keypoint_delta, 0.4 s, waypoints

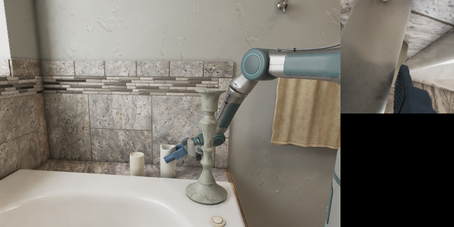R -10 409 976, -86 50 8, -9 0 -100, 90. Camera 461, 0 19 98, 100 -1 0

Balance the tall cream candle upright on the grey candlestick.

R500500500497501469502501531
